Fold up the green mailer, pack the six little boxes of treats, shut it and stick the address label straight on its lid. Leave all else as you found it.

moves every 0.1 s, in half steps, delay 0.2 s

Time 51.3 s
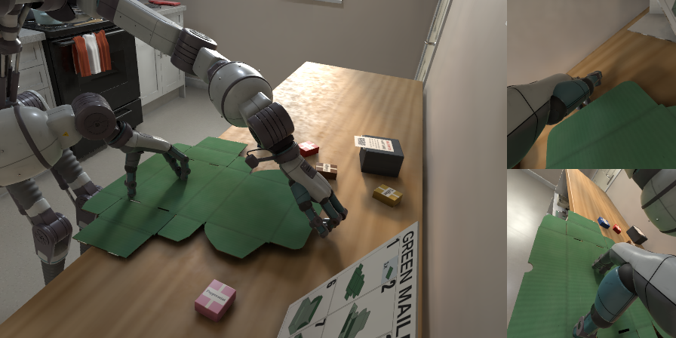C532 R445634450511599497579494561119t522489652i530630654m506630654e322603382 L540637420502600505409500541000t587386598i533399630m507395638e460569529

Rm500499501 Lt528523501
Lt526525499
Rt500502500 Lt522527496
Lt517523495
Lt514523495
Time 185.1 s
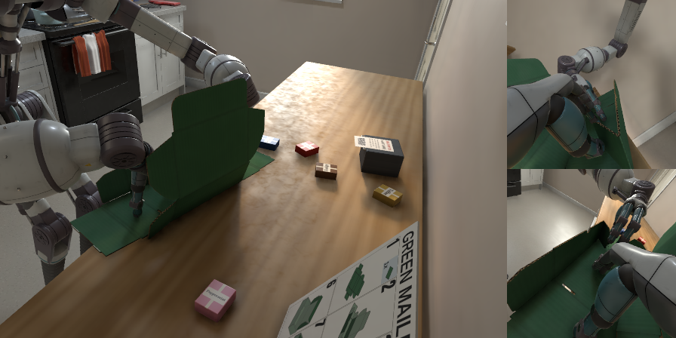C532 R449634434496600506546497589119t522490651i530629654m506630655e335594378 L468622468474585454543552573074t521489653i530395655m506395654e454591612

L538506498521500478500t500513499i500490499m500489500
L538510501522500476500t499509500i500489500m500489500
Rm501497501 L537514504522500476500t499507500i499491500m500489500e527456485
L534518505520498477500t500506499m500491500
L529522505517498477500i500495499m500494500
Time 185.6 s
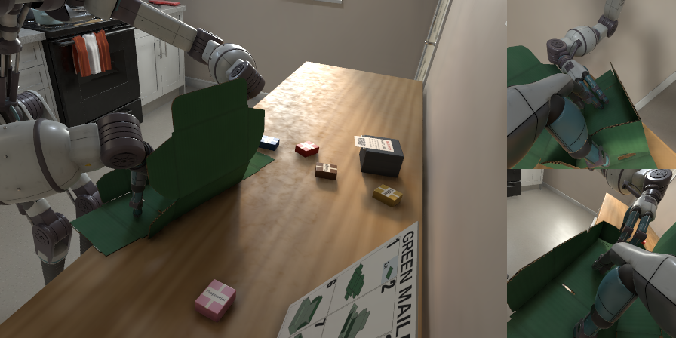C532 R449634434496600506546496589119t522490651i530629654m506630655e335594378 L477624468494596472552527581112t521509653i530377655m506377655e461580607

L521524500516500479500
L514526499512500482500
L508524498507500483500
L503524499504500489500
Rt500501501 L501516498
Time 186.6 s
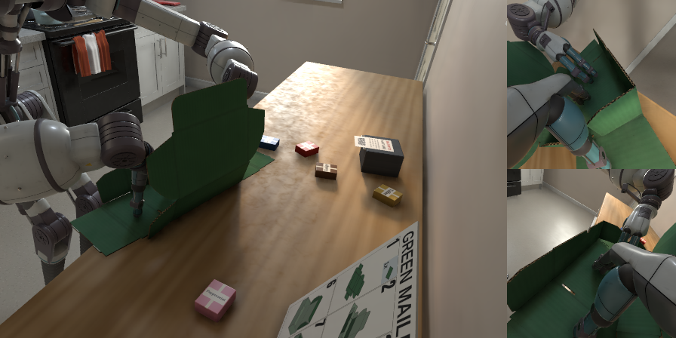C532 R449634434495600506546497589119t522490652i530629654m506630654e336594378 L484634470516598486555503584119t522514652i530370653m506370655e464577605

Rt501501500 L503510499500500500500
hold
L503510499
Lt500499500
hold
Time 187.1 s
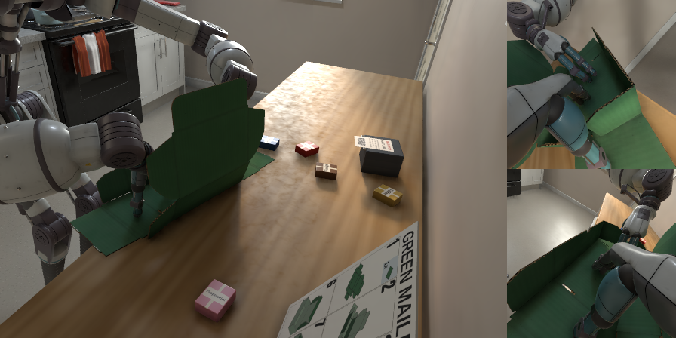C532 R449634434496600506546497589119t522490651i530629654m506630654e335594378 L484635470517598487555502584119t521515651i530370653m506370655e464576604

Lt500498501
hold
Lt501498501
hold
Lt501498500
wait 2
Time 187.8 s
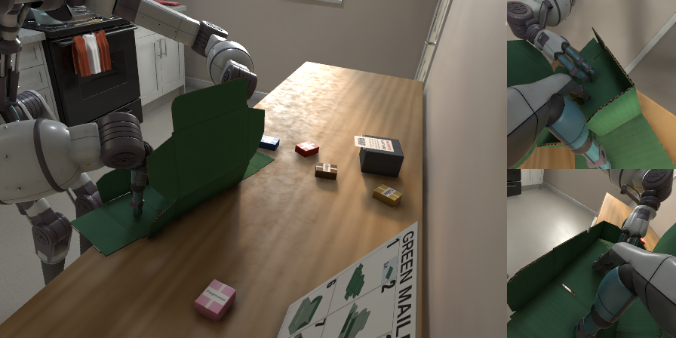C532 R449634434496600506546497589119t522490651i530629654m506630654e335594378 L484635470517598487555502584119t521514651i530370653m506369655e464576604

Li500501500
Li500502500
Rt502501500 Lt501496501i500503501m500501500
Lt502495501i500504501
Lt502494502i500506502
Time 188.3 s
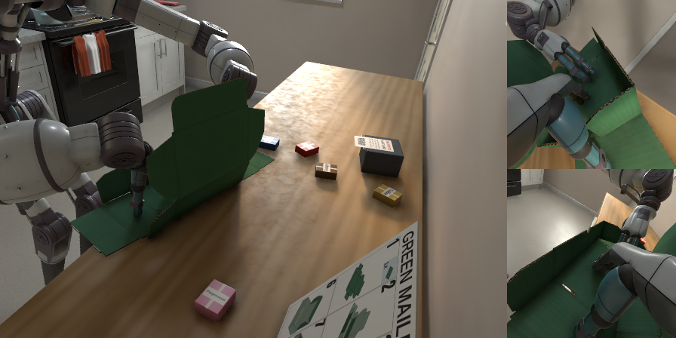C532 R449634434496600506546497589119t522490651i530629654m506630654e335594378 L484634470517598487555502584119t521514651i530370653m506370655e464576604

Lt502494501i500507502
Li500509502
Li500510502
Lt502495501i500510503
Li500510503
Li500511503
hold
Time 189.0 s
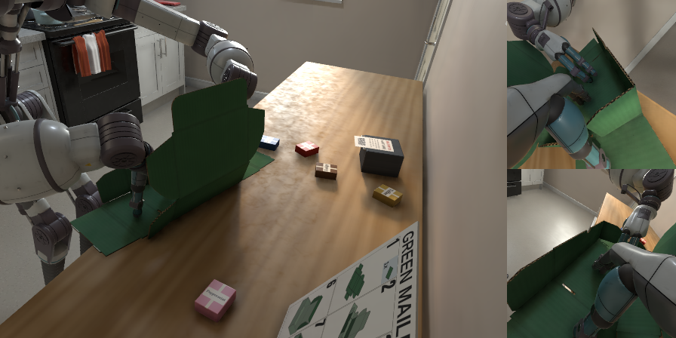C532 R449634434496600506546497589119t522490651i530629654m506630654e336594378 L484634470516598487555502584118t522512651i529376655m506370655e464576604

hold
hold
Lt502497501
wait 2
Rm502497502 Li501507501
Rt502501501
Rm502497501 Lt502496501
Li501508502
hold
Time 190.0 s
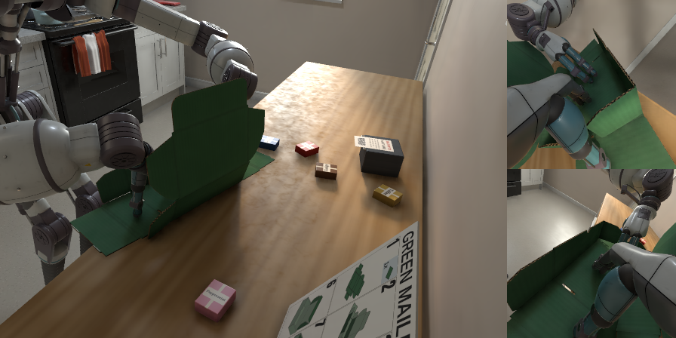C532 R449634434496600506546497589119t522490651i530629654m506630655e335594378 L484634470516598486555503584118t522512652i529377655m506370655e464576604

Li501509502
Rt502501500
hold
hold
hold
hold
hold
Rt503501500
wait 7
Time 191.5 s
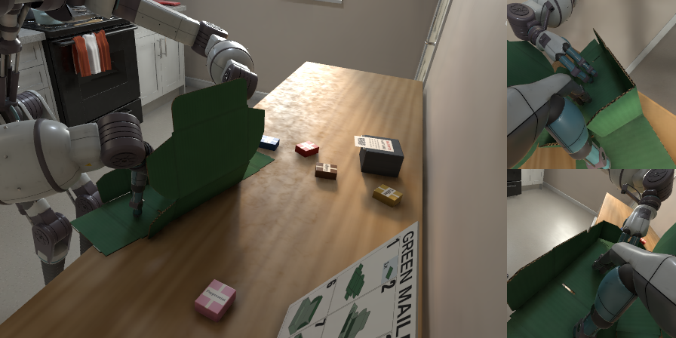C532 R449634434496600506546496589119t523490651i530629654m506630655e336594378 L484634470516598486555503584117t522511652i530378656m506370655e464576605

hold
hold
Rm501497502
hold
hold
Rm501497501
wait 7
Re505514507
Re505536523
Re507554538
Rm501497501e507558545 Lt501498500
Rm501496500e510560549
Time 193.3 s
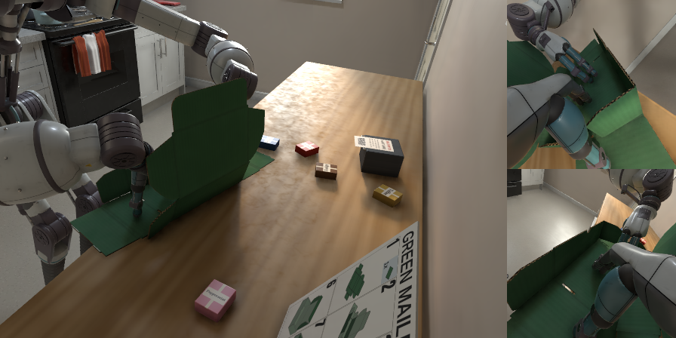C532 R449634434496600506546497589119t523490651i530629654m506631655e336600382 L484634470516598486555503584116t522511652i530378656m506370655e464576605

Re511560551
Re513558555 Lt501496501
Rm501496501e510544544
Lt502496501
hold
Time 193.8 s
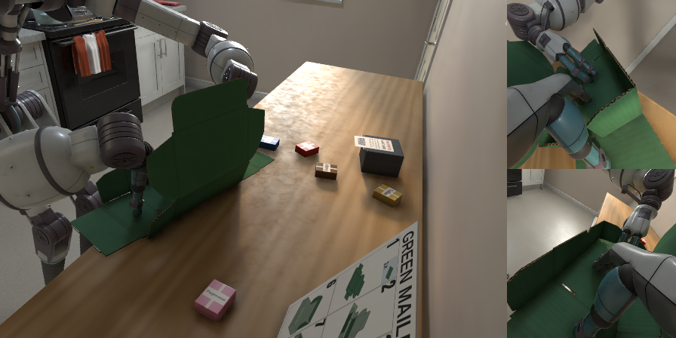C532 R449634434495600506546497589119t523490651i530629654m506630654e338614395 L484634470516598486555503584117t522511651i530378656m506370655e464576605

R498518499m501496502
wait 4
Lt502497500
Lt502498500
Rt502502501m501497502
hold
hold
hold
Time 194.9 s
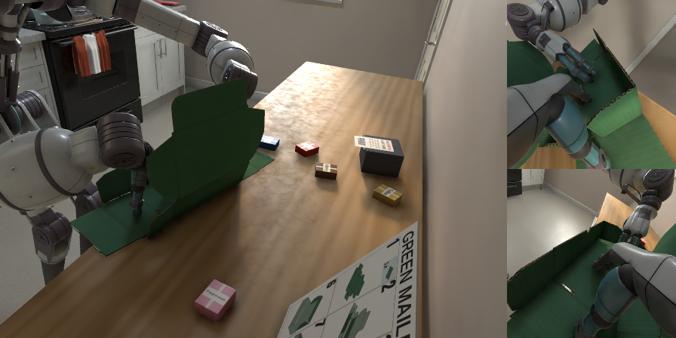C532 R449634434496600506546497589119t523490651i530629654m506630655e338615395 L484634470516598486555503584116t522511651i530378656m506370655e464576605

Rt501501500 Lt503498500
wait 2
Li500508502
Rm501497501
Lt503498501
Lt504498501i500507501
Li500506501
R499514497499500506500t499512504i500498501m500496500 Li501505501
R497502494500504504500t499515503i500495501m500494500 Li501504501
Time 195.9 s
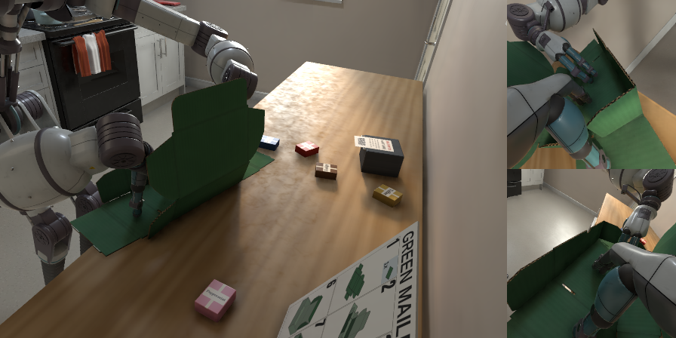C532 R449634434496600506546496589119t523490651i530629654m506630655e338615395 L484634470516598486555503583116t522511651i529379656m506370655e464576604

R496486486501512498500t499517502i500492501m500490500
R488472480506522489500i500492500m500489500
R477462476509530484500t500508499i500496498m500490500 Li500504501
R458466477510534482500t500507500m500490500
R445472479511534481500t500507500i500497499m500490500 Li500504500
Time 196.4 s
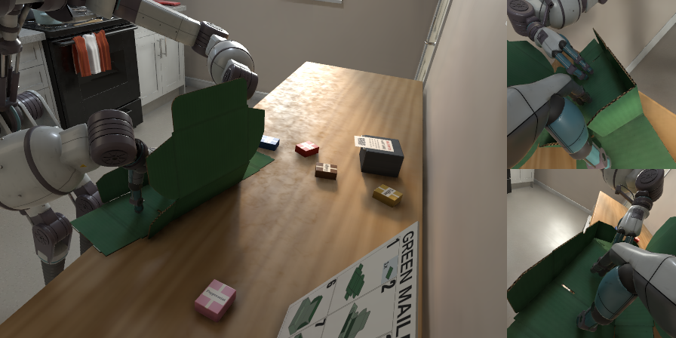C532 R447630431501600509556492583090t522507654i530617657m506618655e329615393 L484634470516598487555502583116t523510652i530378656m506370655e464576604

R434480482511532481500t500502500i500493500m500489500e370514517 Lt503499500i500503500
R429486488510532482500t500501500i500490500m500495500
R428494494510532482500t500501500i500490500m500495500e368520544 Li499506502
R431500501510530482500t500505500i500498500e380538573
R437504511510530482500t501520498i500491500m500492499 Li499505501
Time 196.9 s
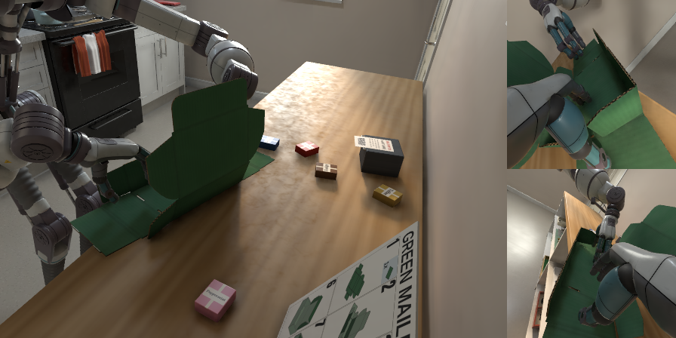C532 R432622427521597514576475560072t522513653i530607655m506605655e295618399 L484634470516598486555502583116t523510651i530378655m506370655e464576604

R446508518509532484500t499500500i500497500m500498500e398540606 Li500503500
R460512526507532483500t500502500i500495500m500498500 Li500502500
R478514531507532483500t499490501i500501500m500502501
R500512530509530484500t500494500m500501500 Li500504501
R514510524508526486500t500495500m500501500
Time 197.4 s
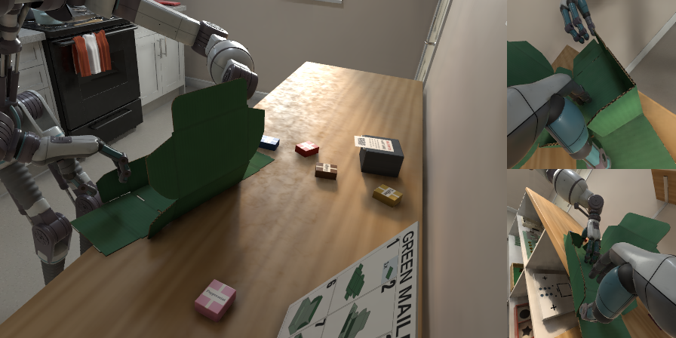C532 R418624432543590513584456531059t521520653i530599655m506600655e271629427 L484634470516598486555502583116t523510651i529378655m506370655e464576604

R513508514502516492500
hold
R503502499500500500500
hold
Li500505501
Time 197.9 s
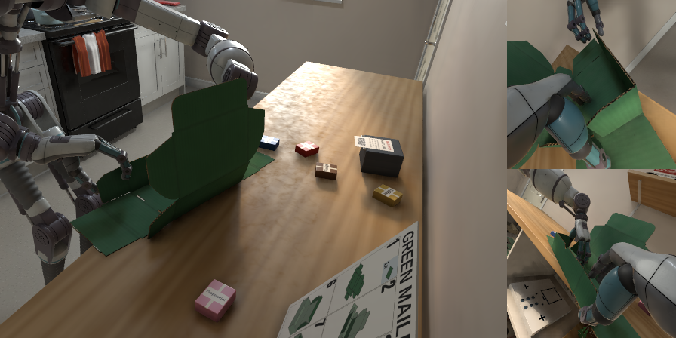C532 R420624435550586509584449519065t521515653i530600655m506600655e270635440 L484634470516598487555502583116t523510651i529378655m506370655e464576604

R501500498
hold
hold
Li500505501
hold
Li500506501
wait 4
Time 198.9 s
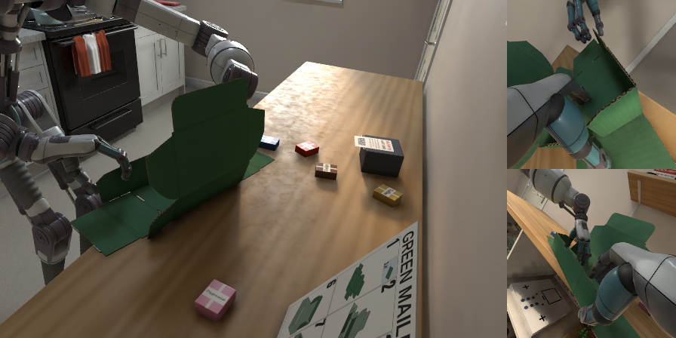C532 R420624435550586510584449519065t521515653i530600655m506600655e270635440 L484634470516598486555503583116t523511651i529378655m506370655e464576604

hold
Li500507502
hold
Li500508502
R503502499 Li500507501
Li501506501
Li501505501
hold
hold
Li500505501
hold
hold
Li500504501
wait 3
Li500503500
hold
hold
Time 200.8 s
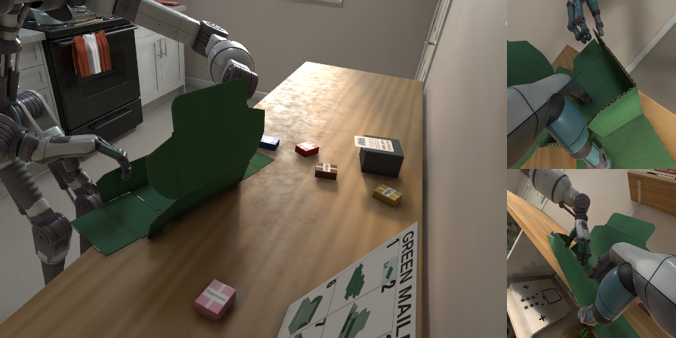C532 R420624435550586510584449519065t521515653i530600655m506600655e270635440 L484634470516598486555502583116t523510651i530378656m506370655e464576604

R511504497502506496500
R523506495504514493500 Li500504501
R531502490504510493500 Li500505501
R529496484501498494500
R529494480500488496500e523494449 Li500506502
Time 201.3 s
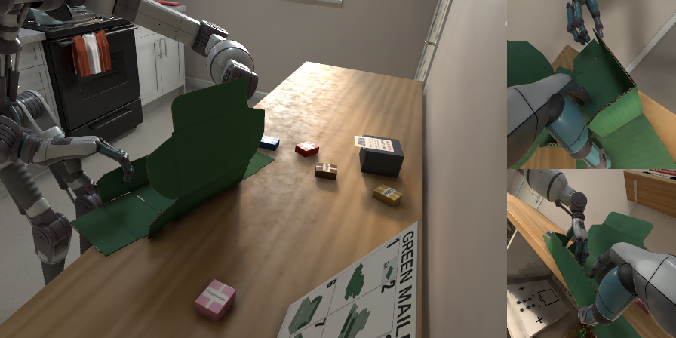C532 R423625434553584509583446513065t521515653i530600655m506600655e273638445 L484634470516598487555502583116t523510651i529378655m506370655e464576604

R532494479501482498500 Li500507502
R538492485500480500500
R542490491500482500500
R544492499500482500500e552492451 Li501506501
R545494506501480503500t499502500
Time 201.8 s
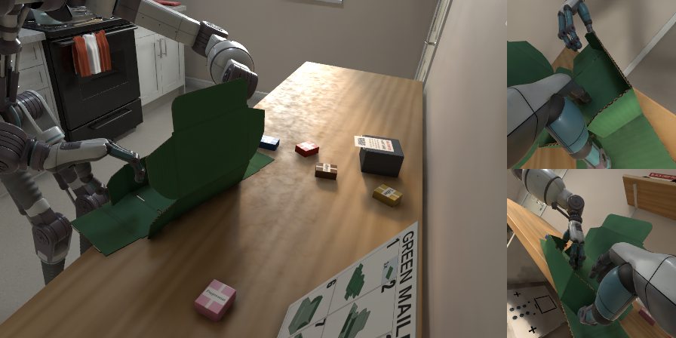C532 R432623430553583516579444524066t522514654i530600655m506600655e282635428 L484634470516598486555502583116t523511651i529379656m506370655e464576604

R543496512500480504500t499502499 Li501505501
R540498518498482504500
R538498526498482504500
R535500528498482504500t499502500
R531502531498482504500
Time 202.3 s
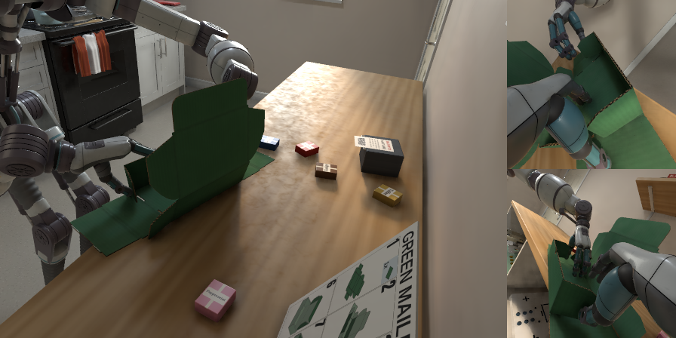C532 R442621434548585524576447538065t521515653i530600655m506600655e297633417 L484634470516598486555503584116t523511651i530379656m506370655e464576604

R525502534497484505500t499503500e545500488
R518502533497486505500
R513504530498490504500
R510504528498492504500t501502501
R507504524498494504500t501501501 Li500505501
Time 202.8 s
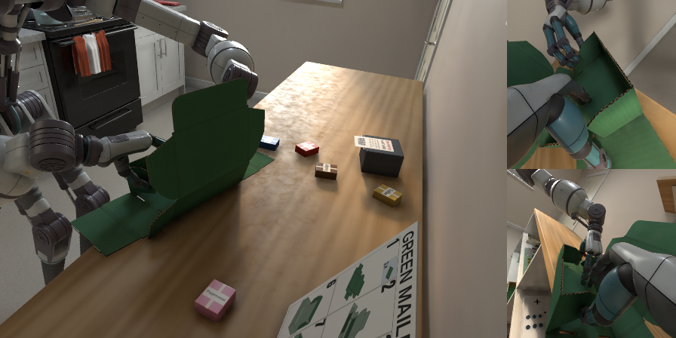C532 R448622443541587528571451550064t520516653i530600655m506600655e308632414 L484634470516598486555503584116t523511651i530379656m506370655e464576604

R506504517
Rt501501500
hold
Rt502500500 Li501504501
R502502501
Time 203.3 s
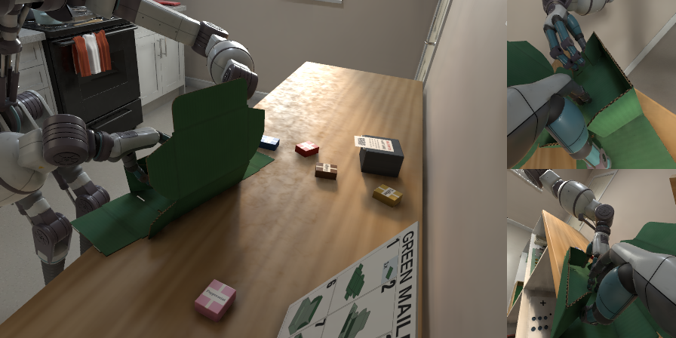C532 R449622447538588528570453553064t520516654i530600655m506600655e310632414 L484634470516598486555502584116t523511651i529379656m506370655e464576604

hold
hold
R504502502t501499500
hold
hold
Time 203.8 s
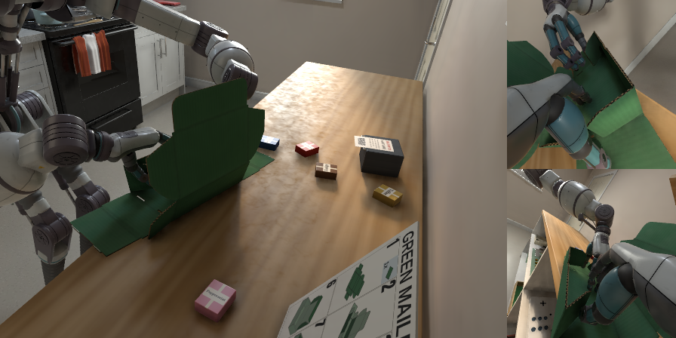C532 R449622447538588528570453553064t522516654i530600655m506600655e310632414 L484634470516598486555502584116t523510651i530379656m506370655e464576604

hold
Rt500500499
Li500503500
hold
hold
Li500507502
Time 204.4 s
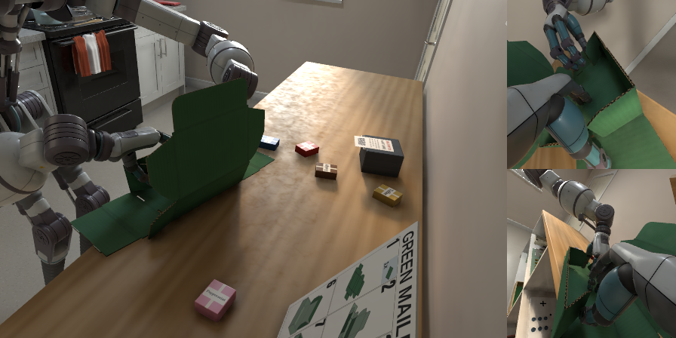C532 R449622448538588528570453553065t521515653i530600655m506600655e310632414 L484634470516598487555502584116t523510651i530378655m506370655e464576604

Li501508502
Rt500500501
Li501505501
Li501506501
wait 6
Li500507502
Rt501501500
Li500508502
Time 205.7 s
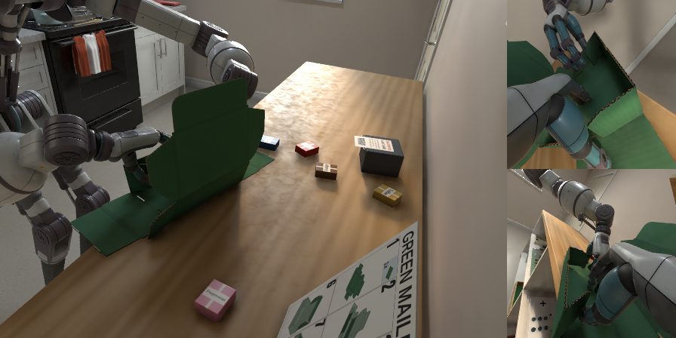C532 R449622448538588528570453553065t521515653i530600655m506600655e310632414 L484634469516598486555503584116t523511651i530379655m506370655e464576604

Li500507501
Li501506501
Li501505501
hold
Li501505501
Li500504501
Rt500501499
hold
R503502499 Li501503500
hold
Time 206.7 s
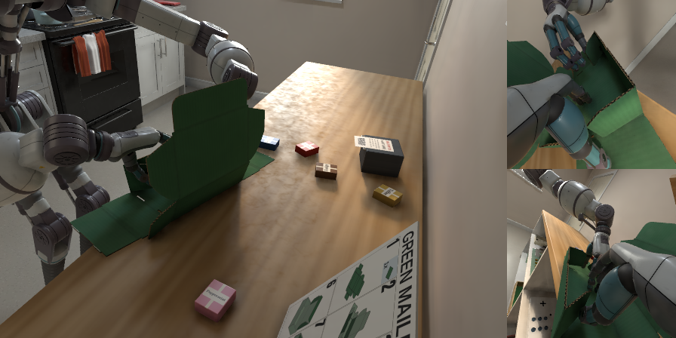C532 R449622448538588528570453553064t521516653i530600655m506600655e310632414 L484634470516598486555502584116t523510651i529379656m506370655e464576604

Li501502500
Li501503501
Rt500500501
Li501504501
Li500505501
hold
Rt501500500 Li500505501
Li501506501
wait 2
Li500508502
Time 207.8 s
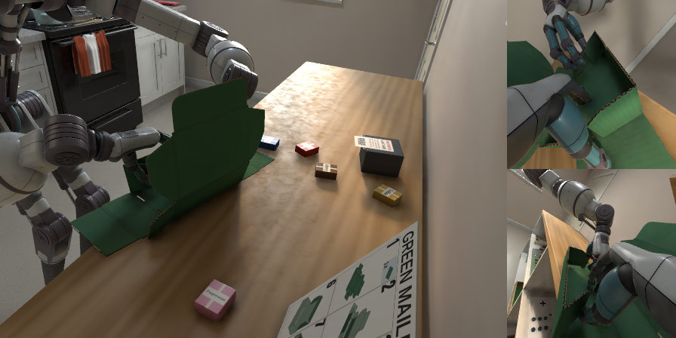C532 R450622448538588528570453553065t521515653i530600655m506600655e310632414 L484634470516598486555503584116t523511651i530379655m506370655e464576604

hold
hold
Li501506501
Li501505501
hold
hold
hold
hold
hold
Li501505501
hold
hold
Li500504501
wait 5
Li501503500
hold
hold
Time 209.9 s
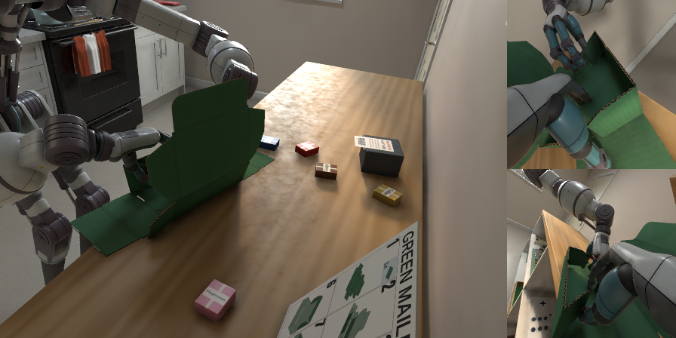C532 R450622448538588528570453553065t521515653i530600655m506600655e310632414 L484634470516598486555502584116t523510651i529378655m506370655e464576604

Rt501500499 Li501506502
Li501507502
hold
Li501505501
Li501504501
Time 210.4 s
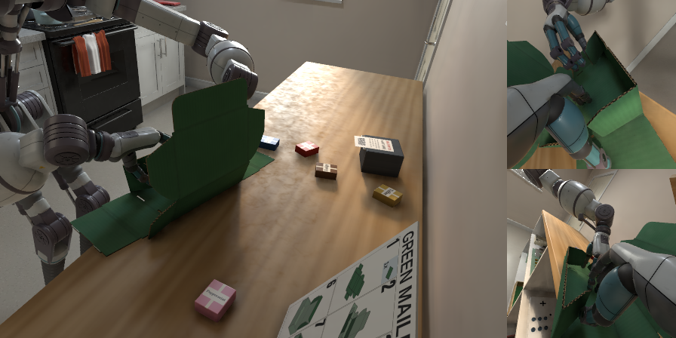C532 R450622448538588528570453553065t522515652i530600655m506600655e310632414 L484634470516598486555503584116t523511651i530379656m506370655e464576604

Rt500501501
hold
hold
Li500503500
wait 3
R501502478499496502500 Li501504501
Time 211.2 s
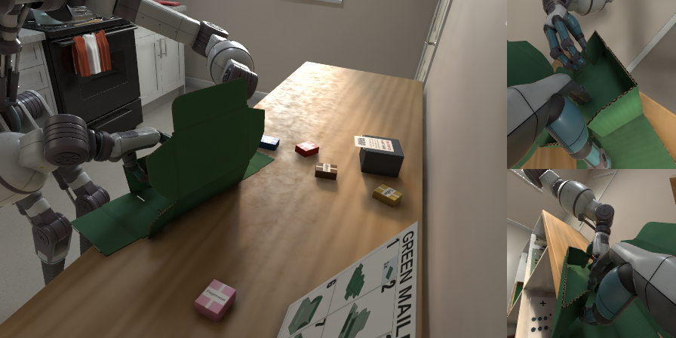C532 R449622448538588528570453553064t522516653i530600655m506600655e310632414 L484634470516598487555502584116t523510651i529378655m506370655e464576604

R498504453498492504500t500499500 Li501505501
R494504435497490505500t500499500 Li501506502
R488504427497490505500e499474465 Li501507502
R480504420498490508500
R475508418499490511500
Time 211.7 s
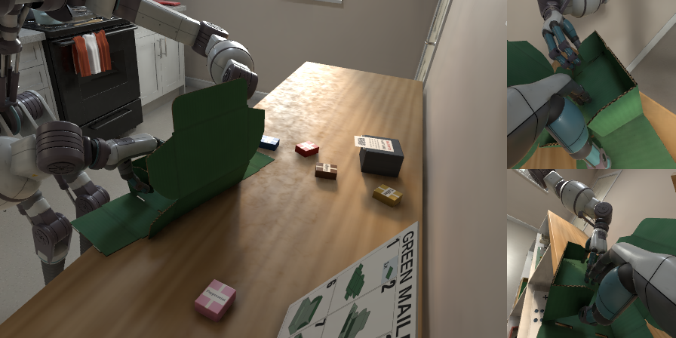C532 R448623435534590528568456559065t521515653i530600655m506600655e310627407 L484634470516598486555502584116t523510651i530379656m506370655e464576604

R474508410498490512500
R476508407499490513500
R481508403499490515500 Li500506501
R484512400499490515500
R491512399499490515500 Li500505501
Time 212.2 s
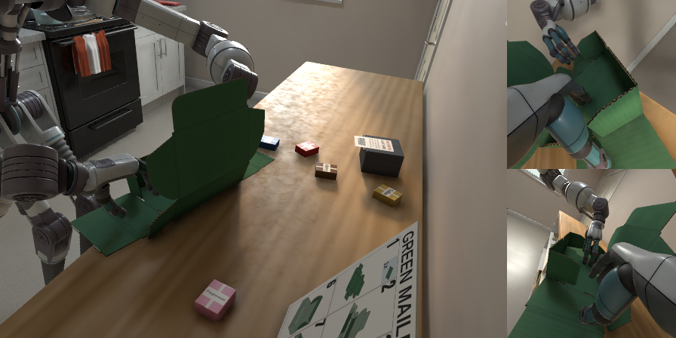C532 R439625409520593530566464566065t521515653i530600655m506600655e310617395 L484634470516598486555503584116t523511651i530379656m506370655e464576604

R502512401499492515500
R517510407499492515500
R529510418499494513500
R548510437498496512500 Li501505501
R561512463499498511500
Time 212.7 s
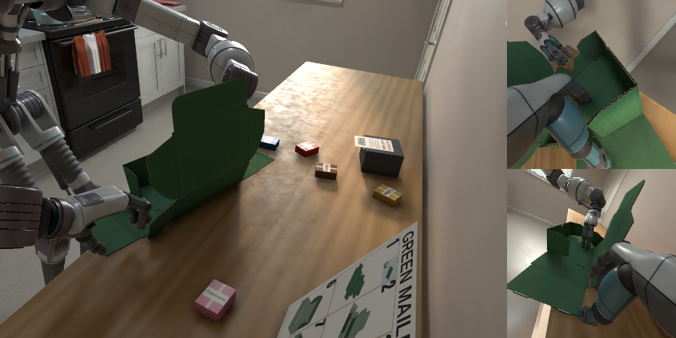C532 R441627386508594532565471570065t521515653i530600655m506600655e322608386 L484634470516598486555502583116t523511651i529379656m506370655e464576604

R562508495499500511500
R552504517498500508500
R532502517
hold
R504502502
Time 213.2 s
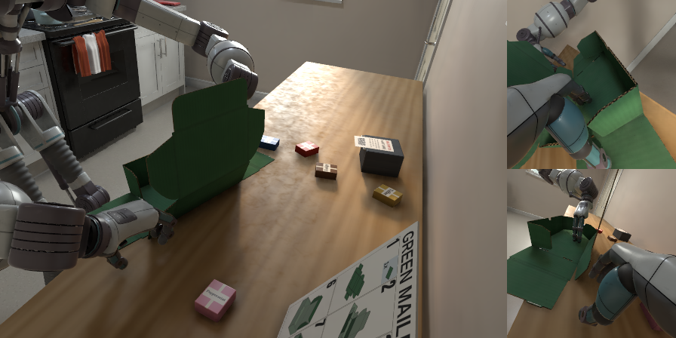C532 R453629384500595532566476571065t521515653i530601655m506601655e339604386 L484634470516598486555503584116t524510651i530379656m506370655e464576604

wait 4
R501502498
hold
hold
R503500499
hold
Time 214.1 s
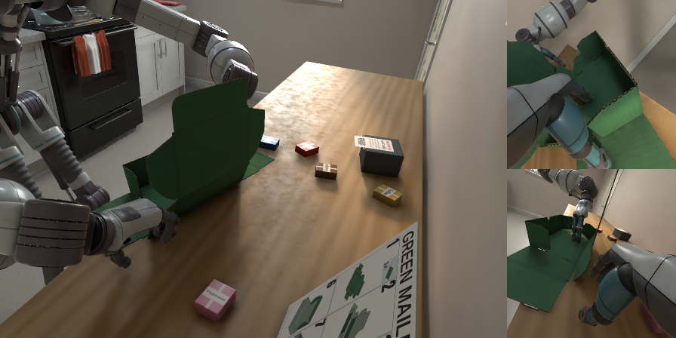C532 R453629384500595531566476571065t521515653i530600655m506601655e338605386 L484634470516598486555503584116t523511651i530379656m506370655e464576604

hold
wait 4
R503504504
R505506521
R504508539
R491508534498500499500
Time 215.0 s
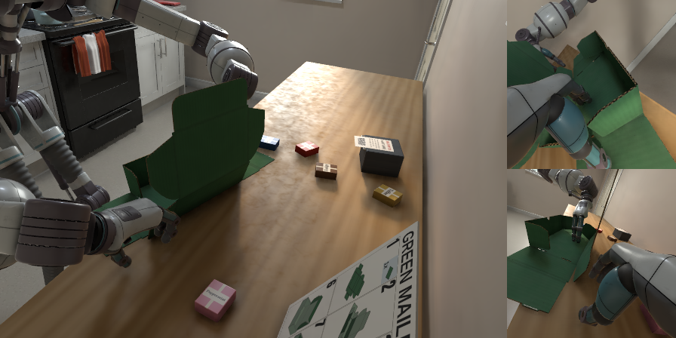C532 R454629386500595531566476571065t521515653i530600655m506601655e338605387 L484634470516598486555503584116t524511651i530379656m506370655e464576604

R476504519
R469500510498502495500
R468502517499504490500
R471502523497506489500
R473502528495506488500 Li500506501
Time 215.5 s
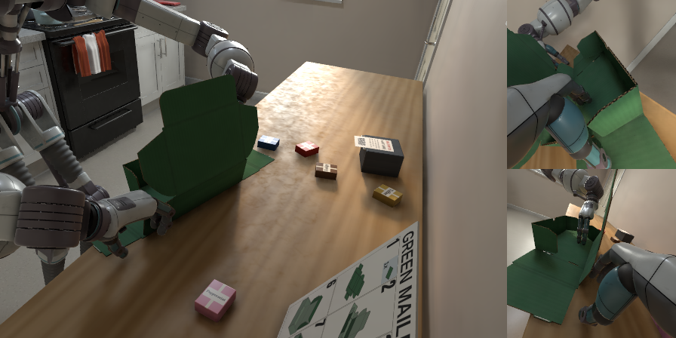C532 R448630392505595529566475571065t521515653i530601655m506601655e328609388 L484634470516598486555503584116t524510651i530379656m506370655e464576604

R475500532494506485500
R479498539494508485500
R484498541496510486500 Li500507502
R488496546495510488500
R494498549498512492500 Li500505501
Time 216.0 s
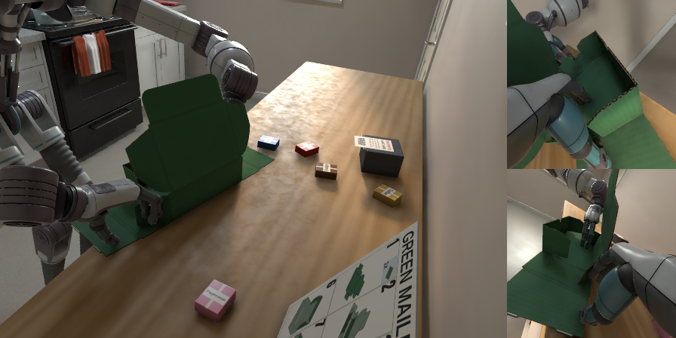C532 R442629401519595523568471567065t521515653i530600655m506601655e313614392 L484634470516598486555503583116t523511651i529379656m506370655e464576604

R498498554500514496500
R503500557500516500500 Li500501500
R508500557499516502500i500502500m501503500 Li500497499
R510504556497516501500m501504500e491522525 Lt500499500i501496499
R512506552496516503500i500503499m501505500 Li501495499
